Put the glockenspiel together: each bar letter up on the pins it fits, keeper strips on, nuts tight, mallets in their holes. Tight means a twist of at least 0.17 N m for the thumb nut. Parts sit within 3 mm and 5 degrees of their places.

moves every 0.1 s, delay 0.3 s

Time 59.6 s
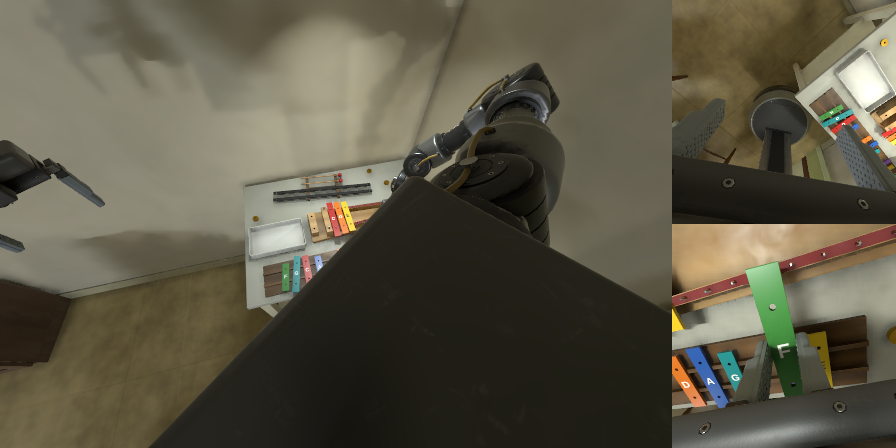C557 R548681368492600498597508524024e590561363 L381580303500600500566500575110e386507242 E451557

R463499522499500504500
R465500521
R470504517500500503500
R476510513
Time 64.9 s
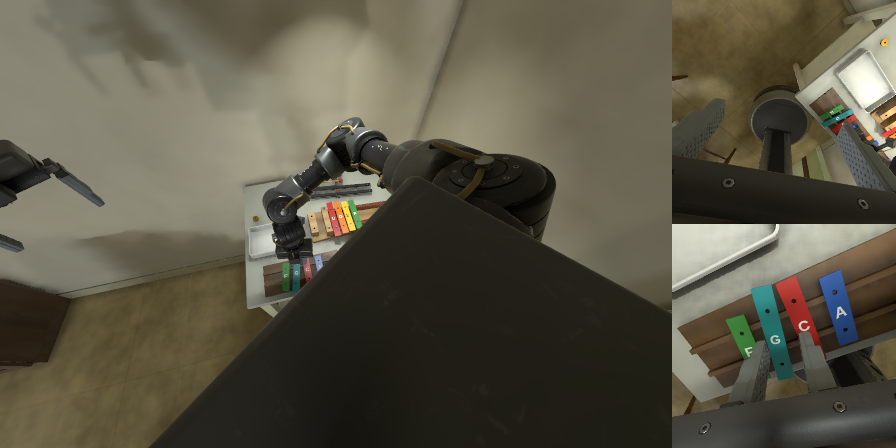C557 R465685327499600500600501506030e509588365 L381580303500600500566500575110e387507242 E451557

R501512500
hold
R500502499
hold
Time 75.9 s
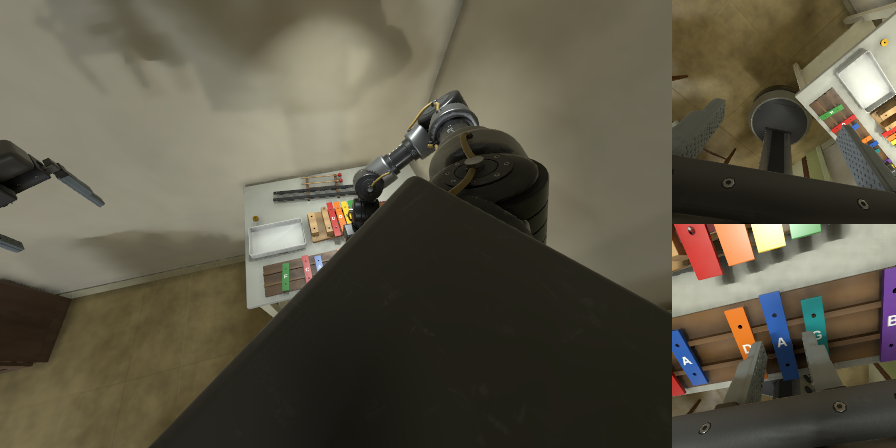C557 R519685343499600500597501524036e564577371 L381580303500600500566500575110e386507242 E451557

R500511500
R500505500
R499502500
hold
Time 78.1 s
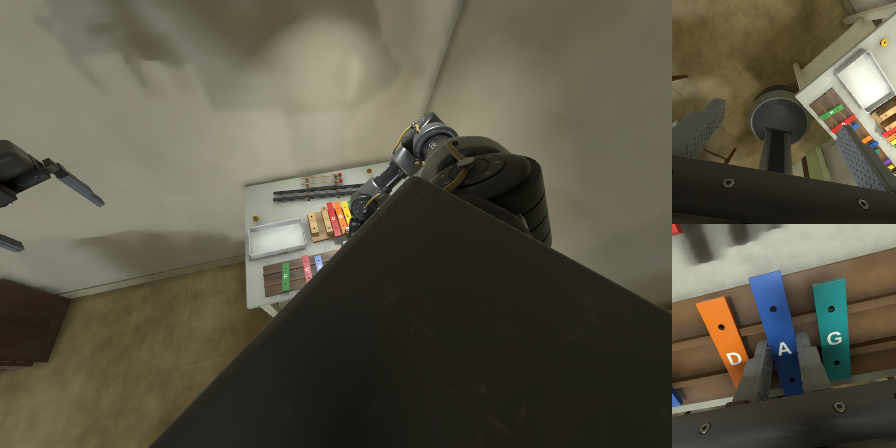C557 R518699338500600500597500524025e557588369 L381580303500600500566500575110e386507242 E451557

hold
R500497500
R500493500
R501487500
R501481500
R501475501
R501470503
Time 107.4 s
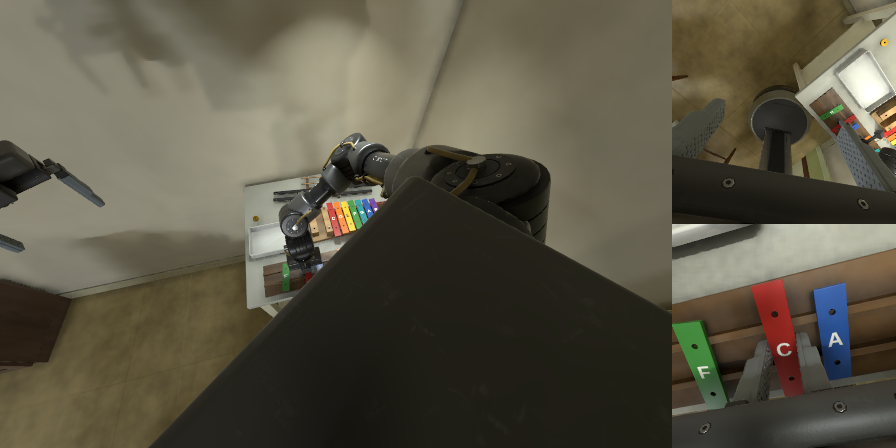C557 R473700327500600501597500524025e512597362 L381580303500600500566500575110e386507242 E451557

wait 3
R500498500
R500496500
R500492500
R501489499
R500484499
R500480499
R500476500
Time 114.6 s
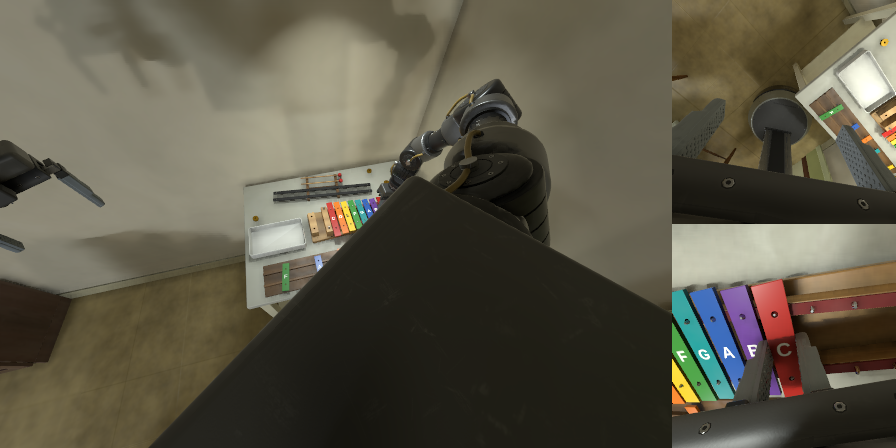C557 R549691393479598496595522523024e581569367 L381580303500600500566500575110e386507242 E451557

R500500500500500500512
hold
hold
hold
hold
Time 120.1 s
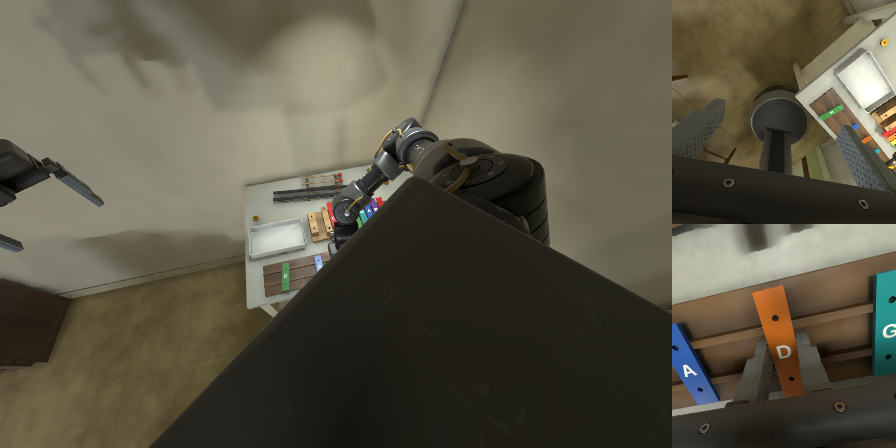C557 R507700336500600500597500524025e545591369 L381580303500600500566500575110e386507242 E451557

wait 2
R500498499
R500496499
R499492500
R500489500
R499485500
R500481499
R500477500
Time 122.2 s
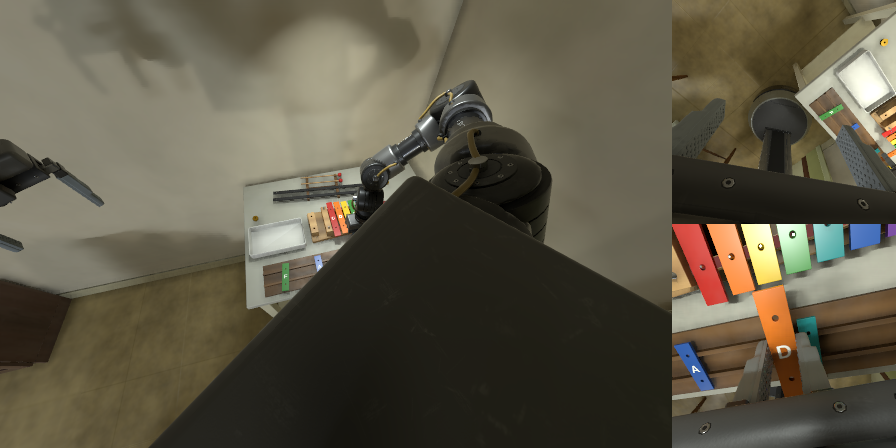C557 R521681354494600499597507524024e571571371 L381580303500600500566500575110e386507242 E451557

R526500529499500503500
R525500531500500503500
R524500531500501503500
R525500531500501503500
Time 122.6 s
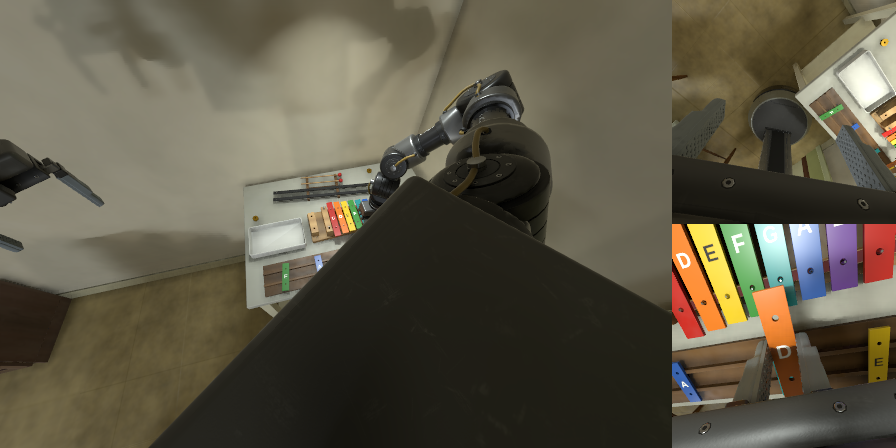C557 R532680366489599497596511524024e582565367 L381580303500600500566500575110e386507242 E451557

R525500530499500503500
R524499528499500503500
R522499526500500503500
R520499524500500503500
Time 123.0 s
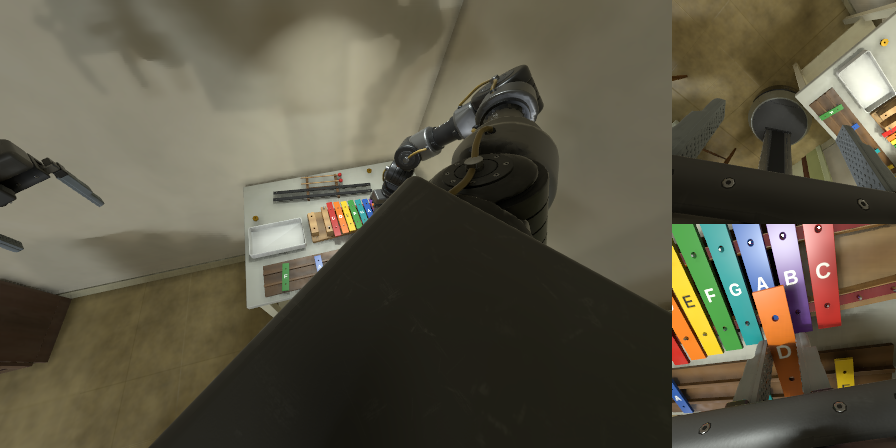C557 R541681377485599497596515523024e587562365 L381580303500600500566500575110e386507242 E451557

R517500521
R514503517500500501500
R511507513500500501500
R507509507
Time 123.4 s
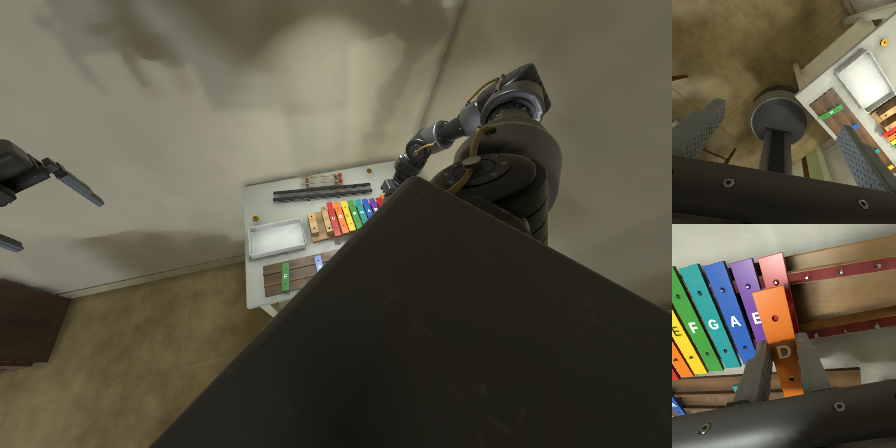C557 R552681389480598496595520524024e589561364 L381580303500600500566500575110e386507242 E451557

R503510502
R500508499
R499505499
R500503500
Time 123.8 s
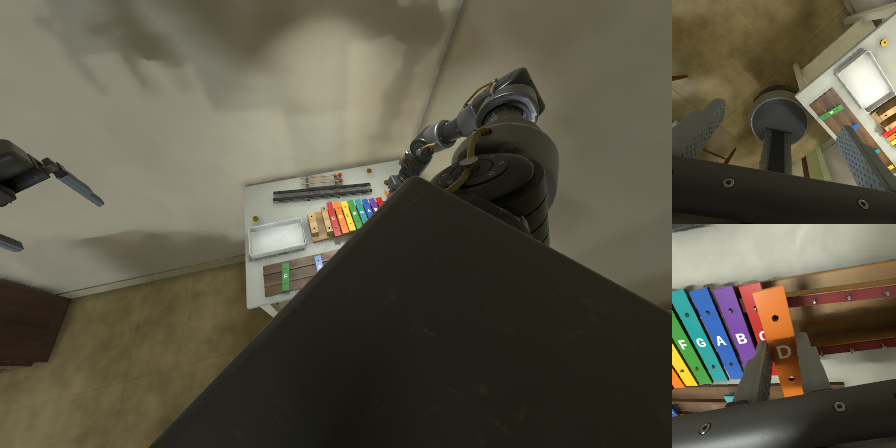C557 R557683395479598495595522523024e587563364 L381580303500600500566500575110e386507242 E451557

R500503500
R500503500
R499503499
R499502500
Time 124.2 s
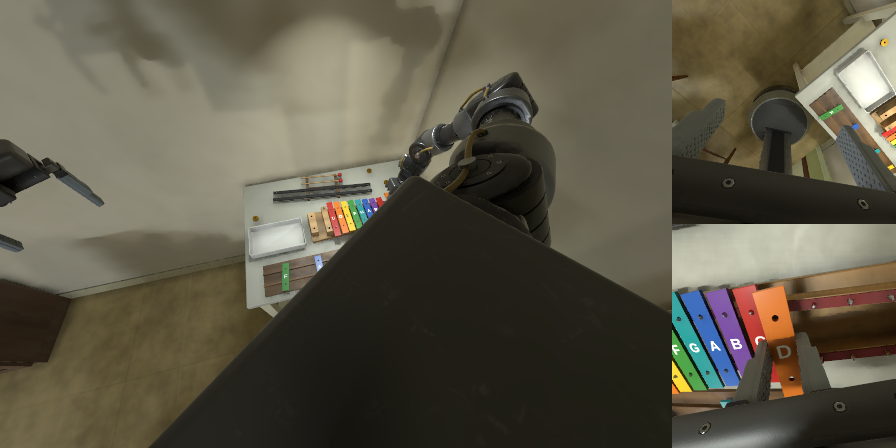C557 R557686395479598495595522523024e586565365 L381580303500600500566500575110e386507242 E451557

R500501500
hold
R500501499
hold
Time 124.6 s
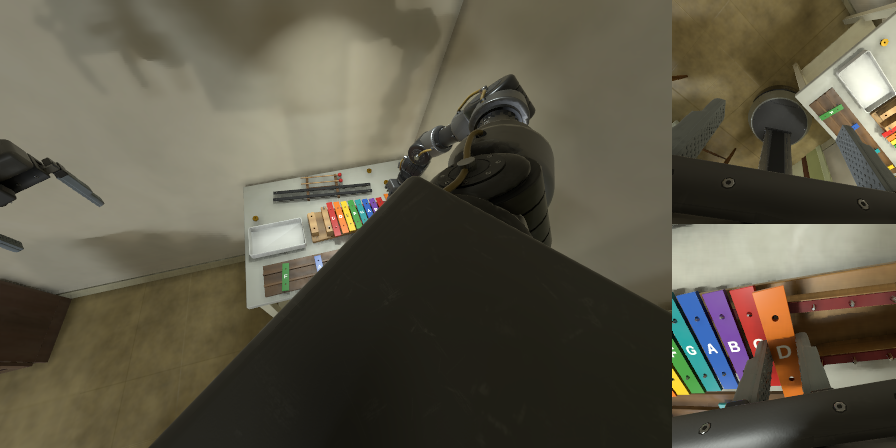C557 R556687395479598495595522523024e585566365 L381580303500600500566500575110e386507242 E451557

hold
hold
hold
R501500500
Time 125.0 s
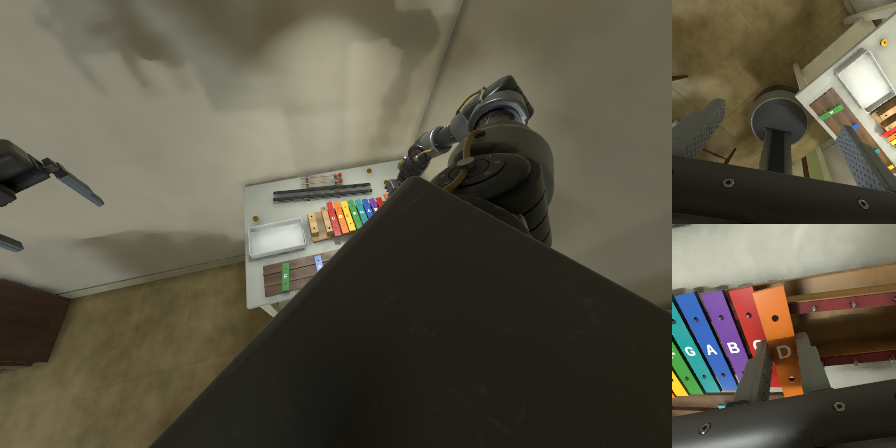C557 R556688395479598495595522523024e585567365 L381580303500600500566500575110e386507242 E451557

R501501500
R500503499
R500504499
R500504500
R500503500
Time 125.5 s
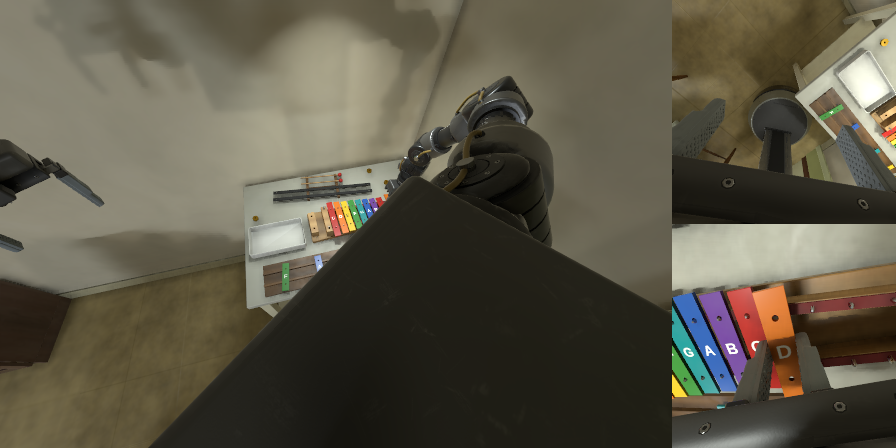C557 R557688395479598495595522523024e585567365 L381580303500600500566500575110e386507242 E451557

R500503500
R500502500
R500502500
R500501500500500500500
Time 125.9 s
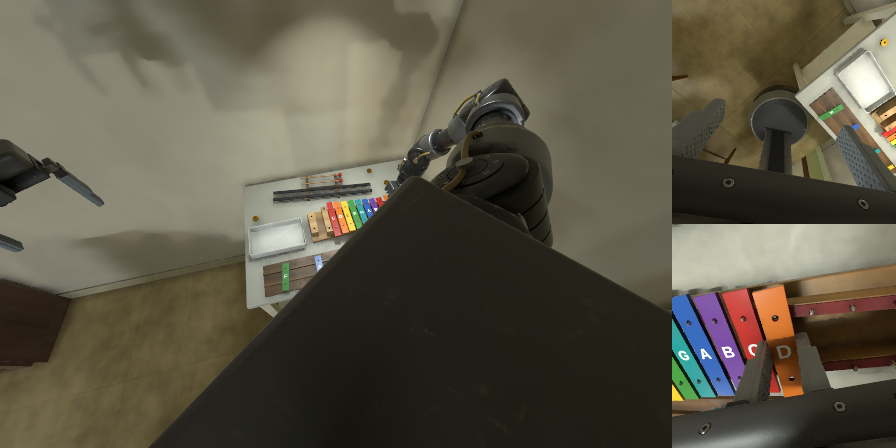C557 R557690395479598495595522523024e584568365 L381580303500600500566500575110e386507242 E451557

hold
hold
hold
hold
hold
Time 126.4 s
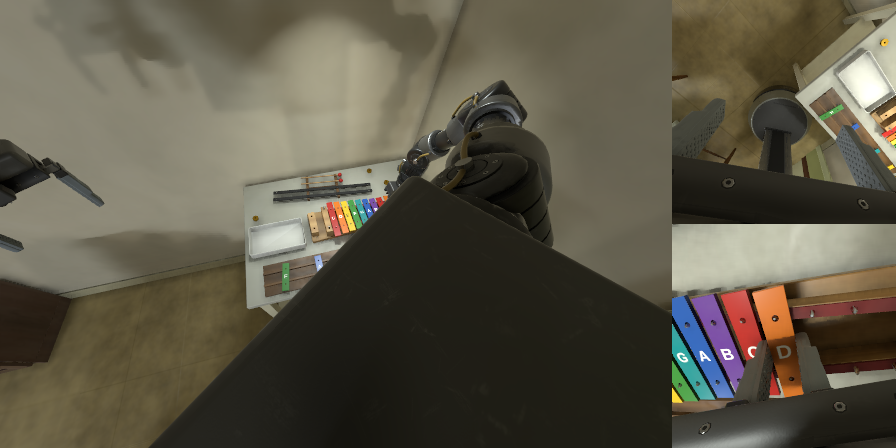C557 R557691395479598495595522523024e583569366 L381580303500600500566500575110e386507242 E451557

hold
R501500500500500500514
R501500500500500500512
hold
hold
R499500500
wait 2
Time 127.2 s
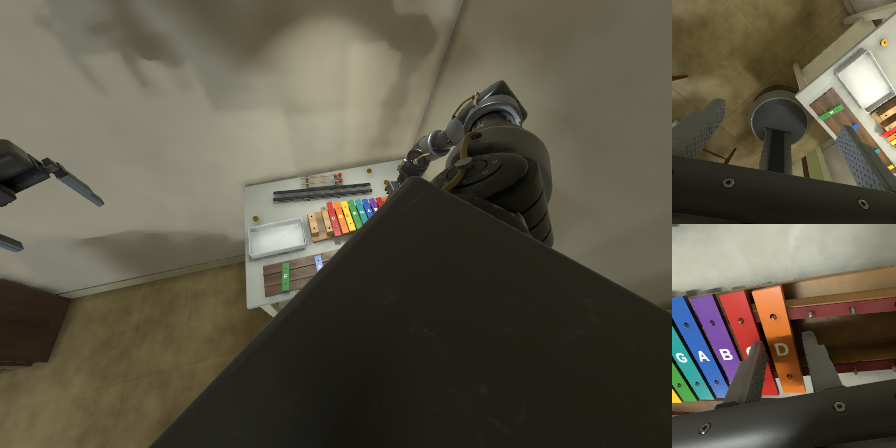C557 R557691395479598495595522523036e583569365 L381580303500600500566500575110e386507242 E451557

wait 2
R500498500
R500494500
R501488500
R501483499
R501480492500500499500
R503481483500500498500
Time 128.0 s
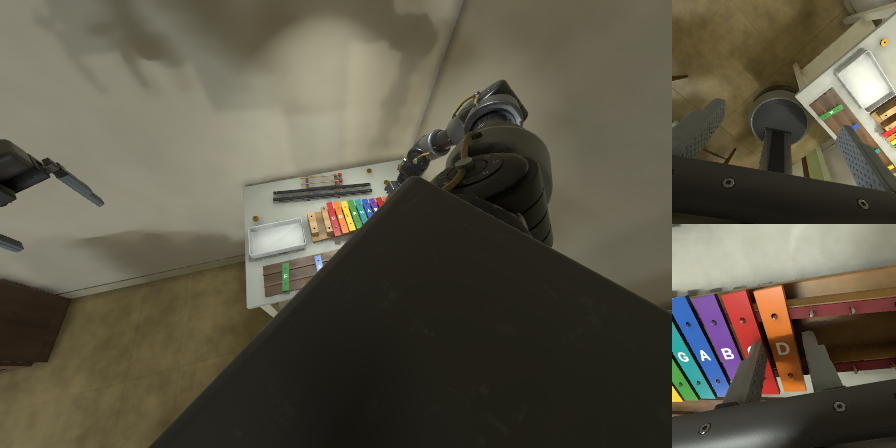C557 R557690395479598495595522523036e584568365 L381580303500600500566500575110e386507242 E451557

R505488471501500496500
R507496462501500495500
R508501454501500494500
R507501451501500494500
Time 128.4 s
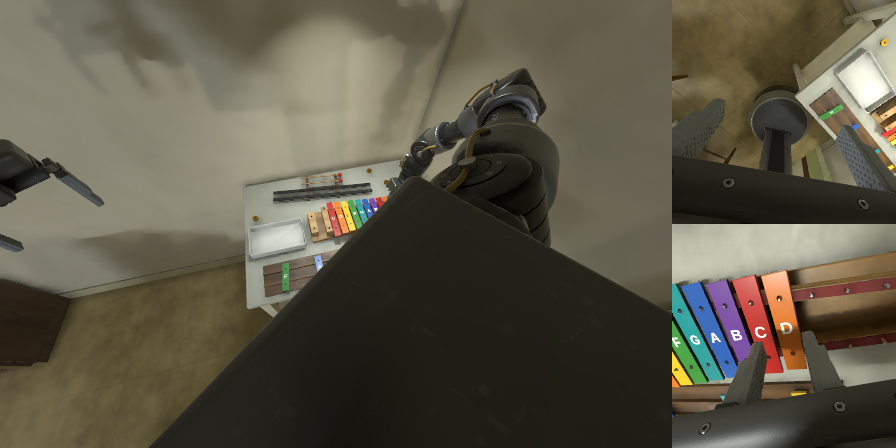C557 R557683392480598495595520523036e589562364 L381580303500600500566500575110e386507242 E451557

R507501450501500493500
R507501449501500493500
R507503452501499493500
R506507457501499494500
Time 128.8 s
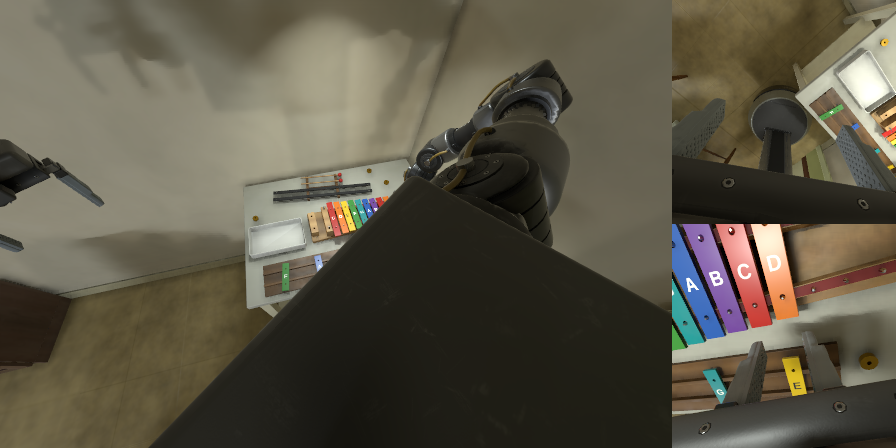C557 R560682375488599497596512523036e594558360 L381580303500600500566500575110e386507242 E451557

R504515469501500496500
R503522480e486517507
R501523491
R500520498
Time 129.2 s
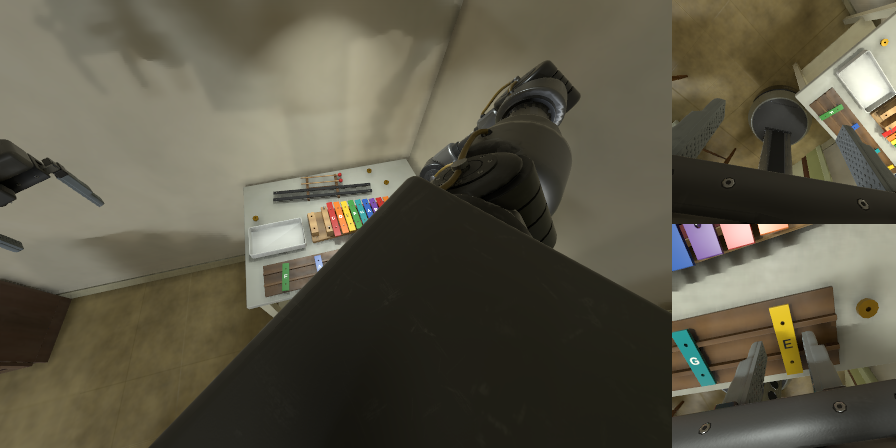C557 R563683355498600499597502524036e596559360 L381580303500600500566500575110e386507242 E451557

R501514499
R500509500
hold
hold
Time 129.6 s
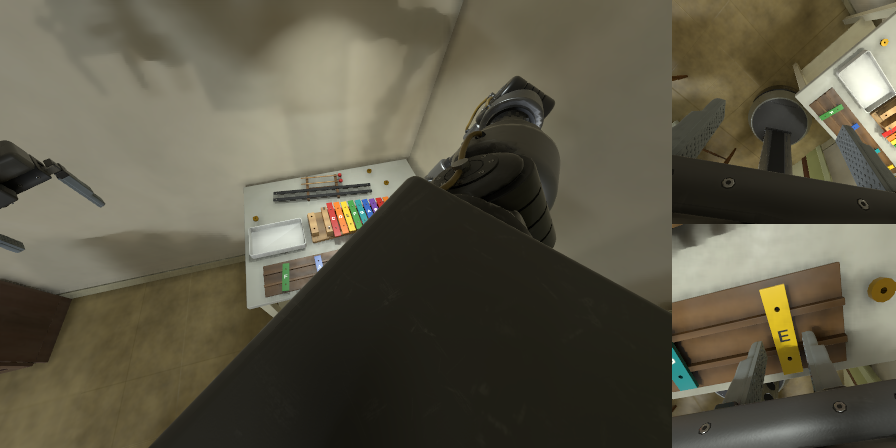C557 R564692350499600500597501524036e590566362 L381580303500600500566500575110e386507242 E451557

hold
R500501499
R500503498500500499500
R500506498
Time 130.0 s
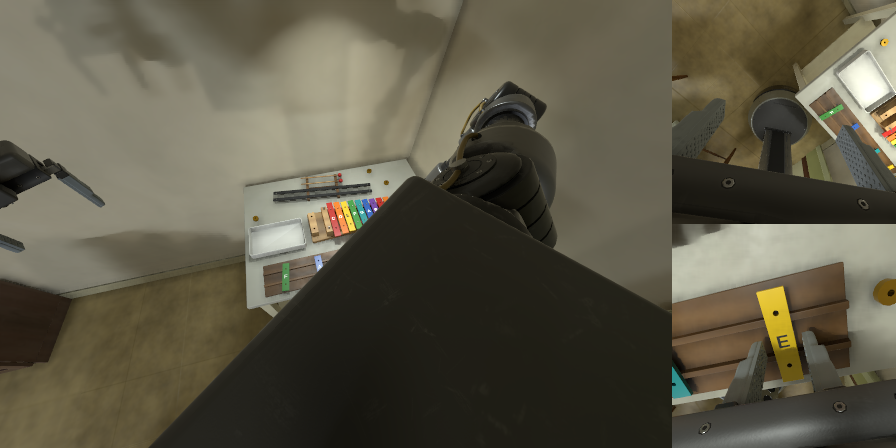C557 R564695350499600500597501524036e589568362 L381580303500600500566500575110e386507242 E451557

R500508498
R500509499
R500509500
R500507500
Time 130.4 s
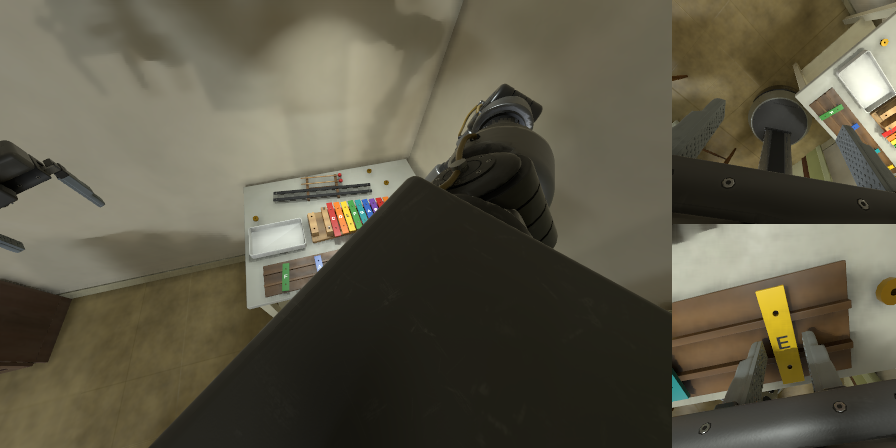C557 R564697350500600500597500524036e588569363 L381580303500600500566500575110e386507242 E451557

R500504500
hold
hold
hold
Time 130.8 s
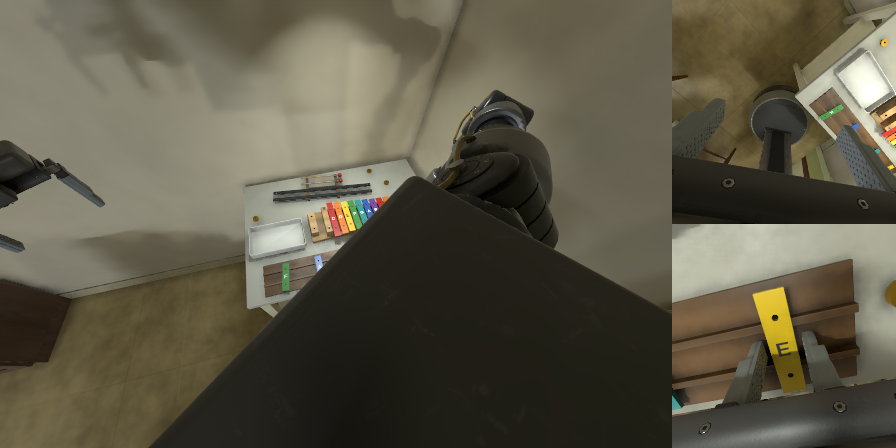C557 R564700349500600500597500524036e586572363 L381580303500600500566500575110e386507242 E451557

R500500500500500500464
hold
hold
hold
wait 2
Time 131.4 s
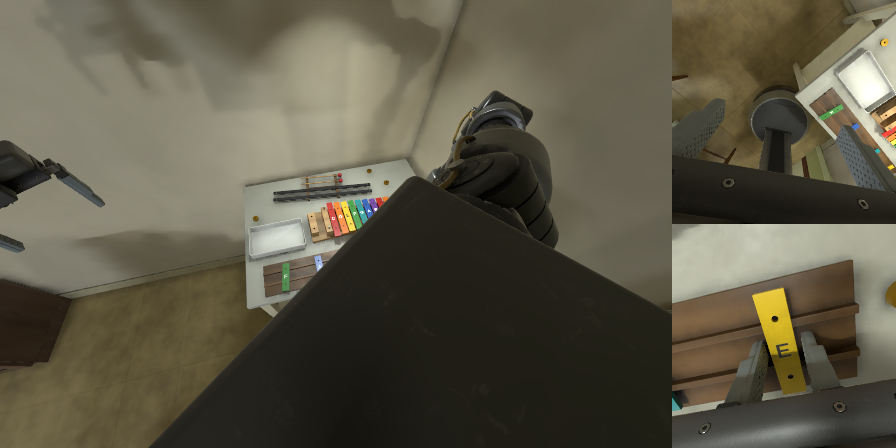C557 R564700350500600500597500524027e586572363 L381580303500600500566500575110e386507242 E451557

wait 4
R500498499
R500496499
R501492500
R501489500
R500485500
R499480500
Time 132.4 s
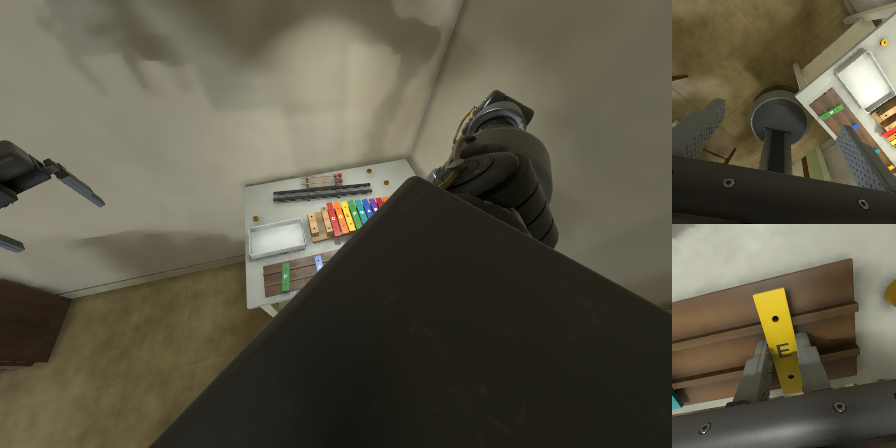C557 R564700349500600500597500524024e587572363 L381580303500600500566500575110e386507242 E451557

R499476500
R499473502
R499474510500500501500
R500478519500500503500
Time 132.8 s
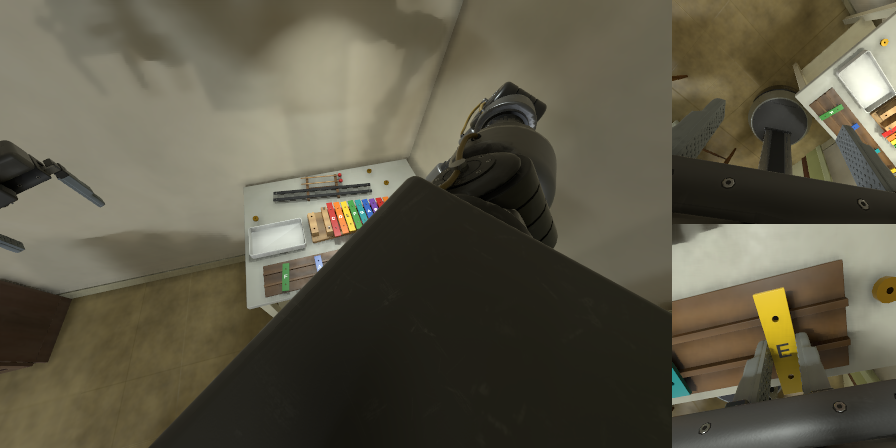C557 R564694349500600500597500524024e590567362 L381580303500600500566500575110e386507242 E451557

R500487528499500504500
R500495536499500505500
R499499539498500505500
R500499540499500505500
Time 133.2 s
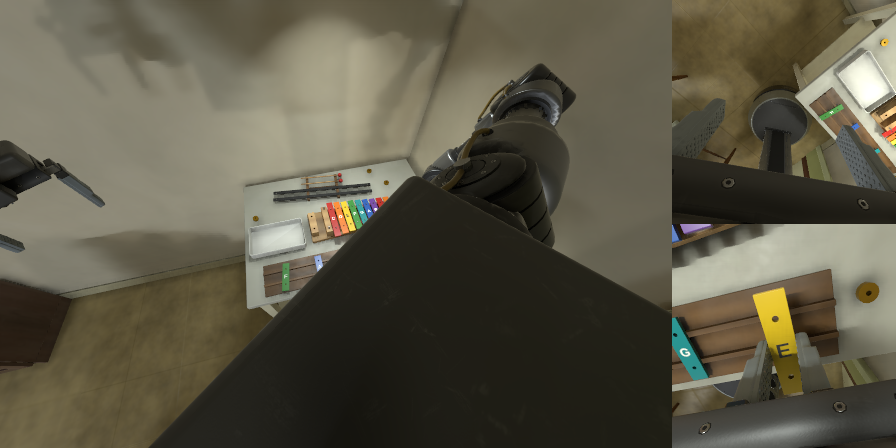C557 R564683353498600500597502524024e596558360 L381580303500600500566500575110e386507242 E451557

R500499541499500505500
R500499540499500506500
R500499538499500505500
R500499535500500505500
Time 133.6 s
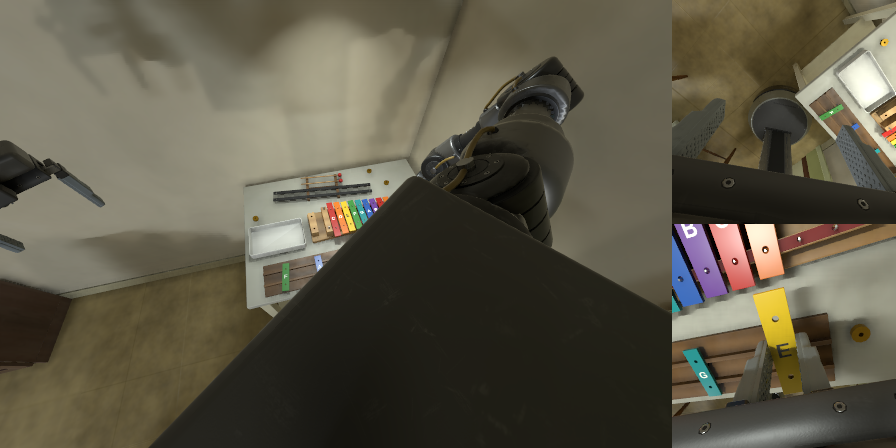C557 R564682369491600497597509524024e596557359 L381580303500600500566500575110e386507242 E451557

R500499532500500504500
R500500528499500504500
R500502524499500503500
R499506518500500502500
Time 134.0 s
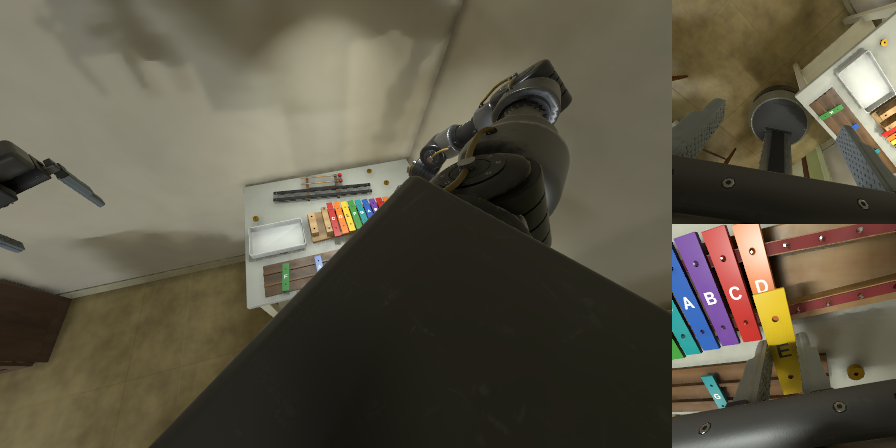C557 R564682385484599496596517524024e593559361 L381580303500600500566500575110e386507242 E451557

R500509511
R500511504
R501508501
R500505500
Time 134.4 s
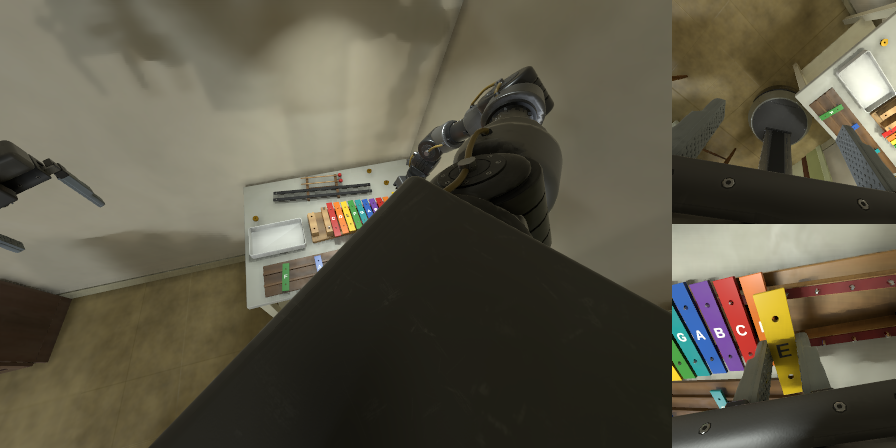C557 R564683395479598495595522524024e589562363 L381580303500600500566500575110e386507242 E451557

R500503500
R500504499
R501503499
R501503500
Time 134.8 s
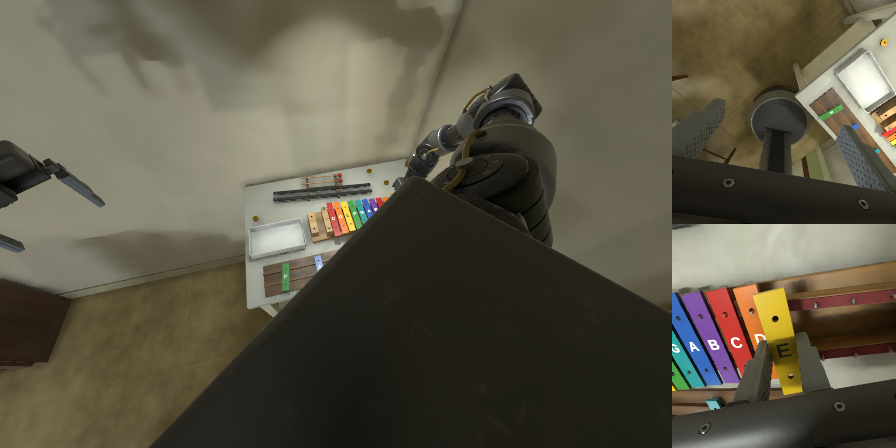C557 R564687396479598495595522524024e587566364 L381580303500600500566500575110e386507242 E451557

R500502500
hold
R500500500
R500501500499500501500
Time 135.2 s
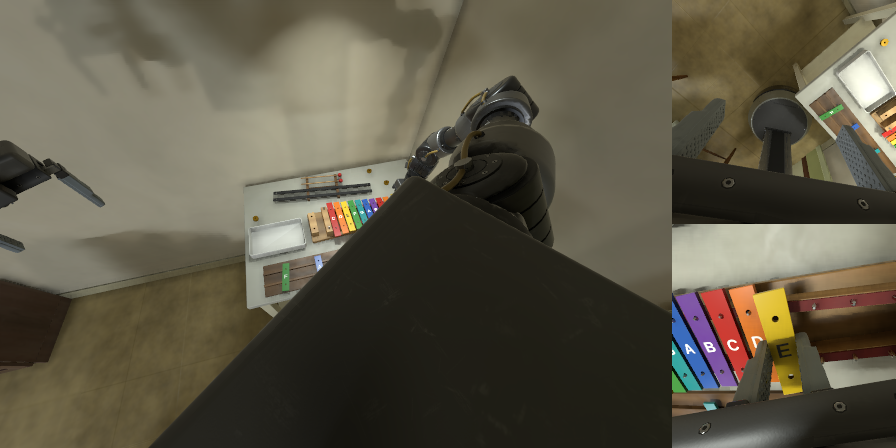C557 R564688396479598495595521524024e586567364 L381580303500600500566500575110e386507242 E451557

hold
R499500500500500500500
R500499500
hold
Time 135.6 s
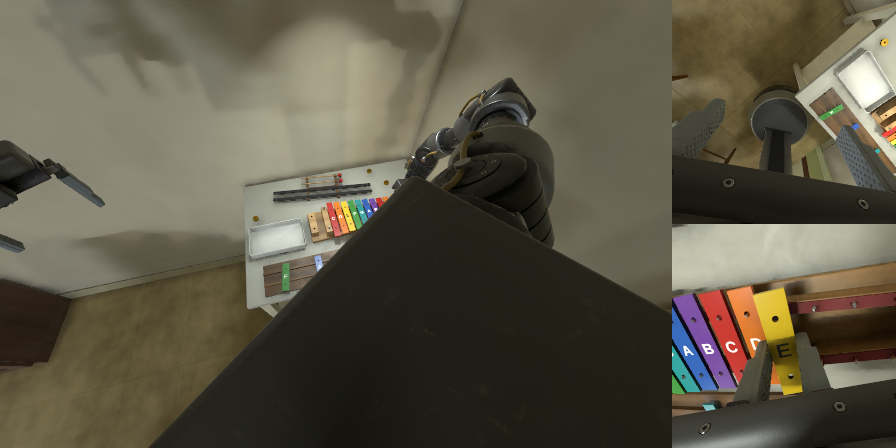C557 R564689396478597494595522524024e586567364 L381580303500600500566500575110e386507242 E451557

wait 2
R500500500
R500501500500501500500
R500502500
R500502500
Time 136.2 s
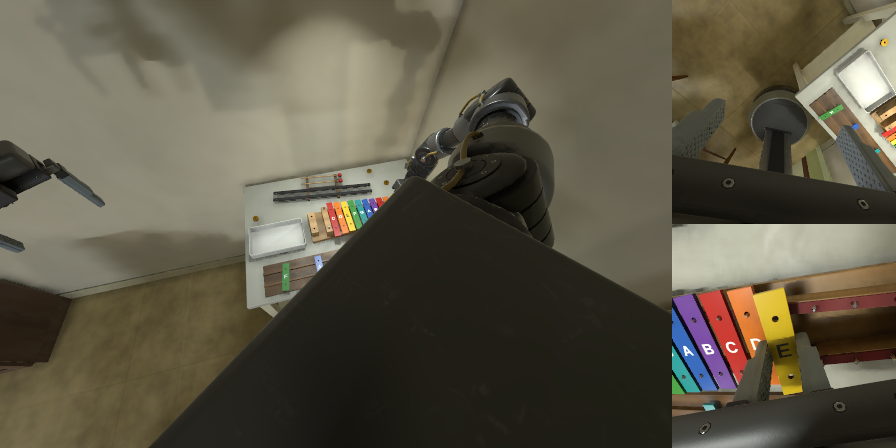C557 R564689396479598495595522524024e586568364 L381580303500600500566500575110e386507242 E451557

R501503500
R501503500
hold
R500501499
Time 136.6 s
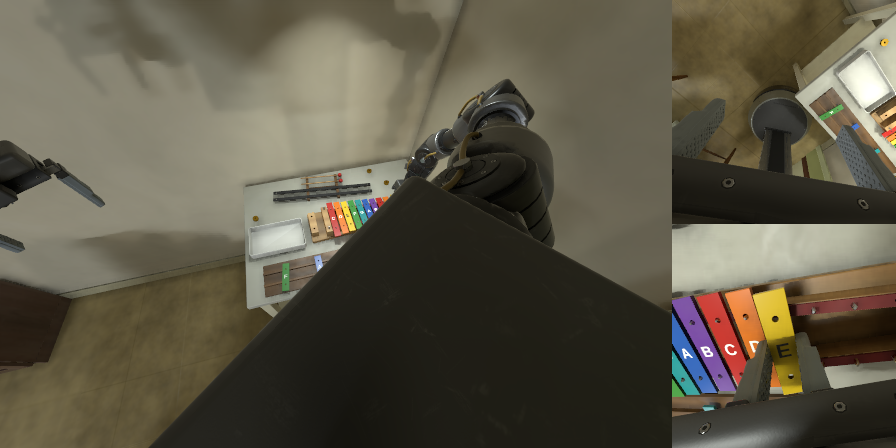C557 R564690396479598495595522523024e585568364 L381580303500600500566500575110e386507242 E451557

hold
hold
hold
R499500500500500500515
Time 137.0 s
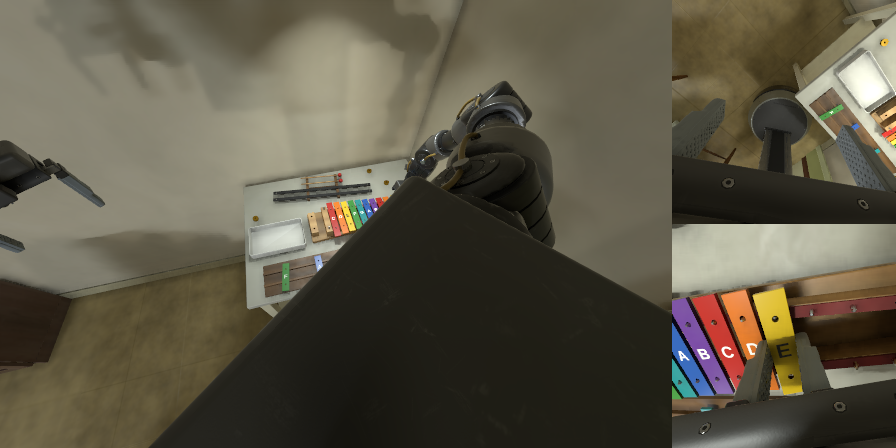C557 R564691396479598495595522523024e585569365 L381580303500600500566500575110e386507242 E451557

R499500500500500500512
hold
hold
hold
hold
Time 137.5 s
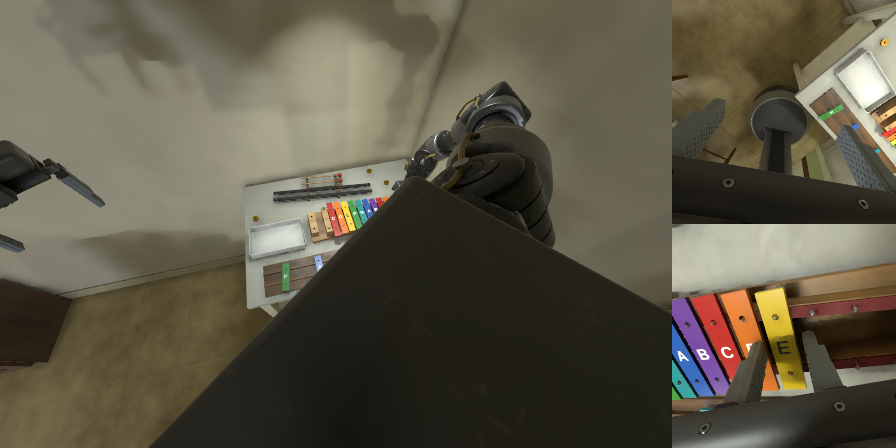C557 R564691396479598495595522523037e585569365 L381580303500600500566500575110e386507242 E451557

R500497499
R500494499
R500488500
R499483499
R493480495
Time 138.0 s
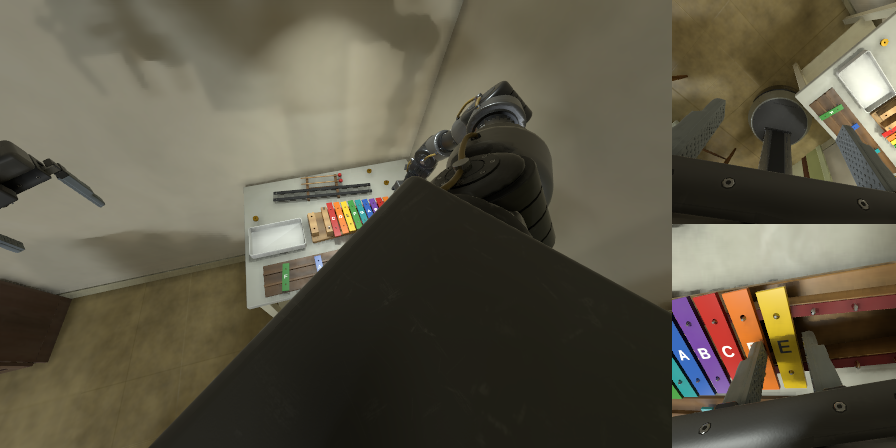C557 R564691396479598495595522523036e585569365 L381580303500600500566500575110e386507242 E451557

R485481490500501499500
R474487483
R465494477500501498500
R459500472500501498500
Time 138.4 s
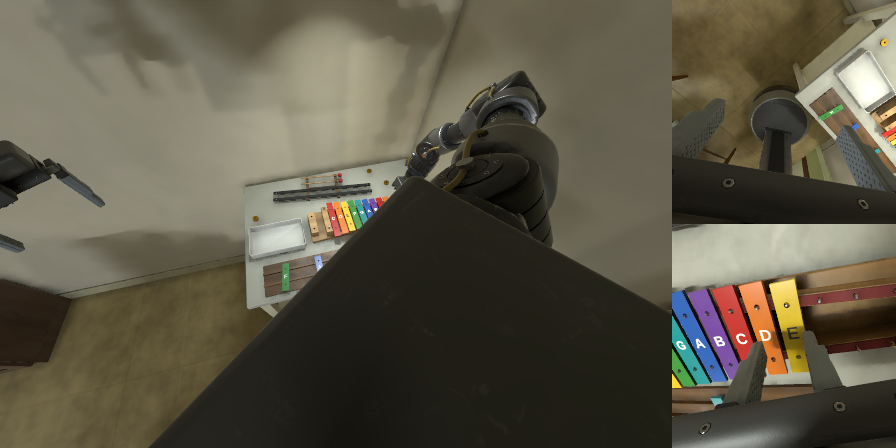C557 R562684395479598495595522523036e588564364 L381580303500600500566500575110e386507242 E451557

R458501472500501498500e488503507
R458502471500501498500
R458500472500501498500
R457500471500502497500
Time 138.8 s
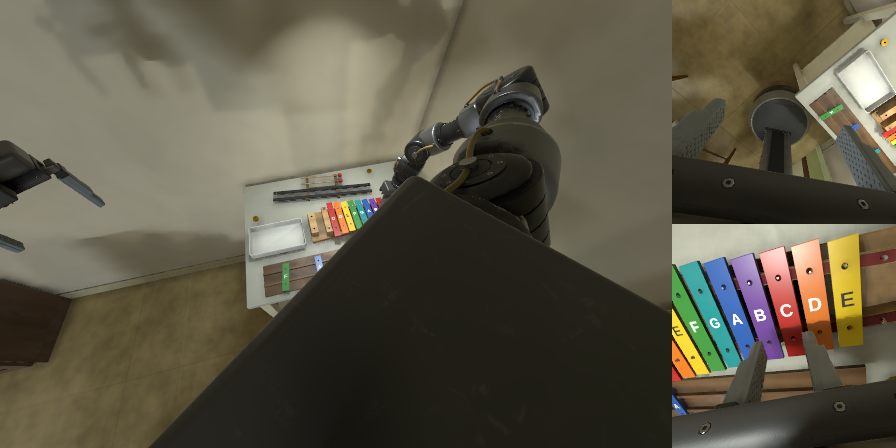C557 R548682386481598496596519521036e589562364 L381580303500600500566500575110e386507242 E451557

R455498471501502497500
R456499471
R457500471500501498500
R457500471500501497500e462515511
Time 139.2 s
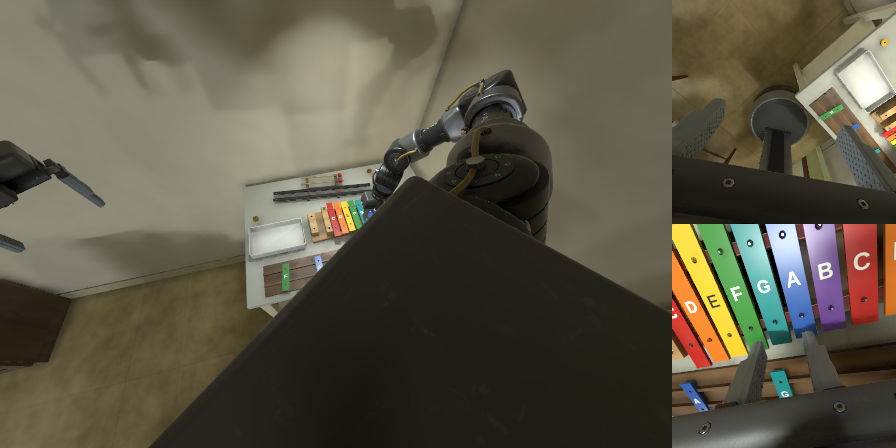C557 R530682374485599497597515519036e582565367 L381580303500600500566500575110e386507242 E451557

R456500470500501497500e456515511
R455501471500502498500e454516509
R455501471500502498500
R456500471500501497500
